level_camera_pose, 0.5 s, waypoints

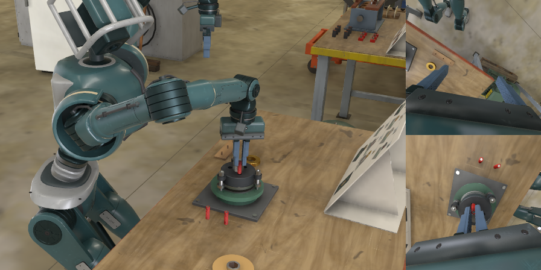R 113 690 1264, 0 100 0, -100 0 -9, 10. L 24 528 1747, 0 100 0, 4 0 100, 110. Base. Camera 822, 1 44 90, 100 -2 0
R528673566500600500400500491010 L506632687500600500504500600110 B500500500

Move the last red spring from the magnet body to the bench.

R529667558500600500401500489000
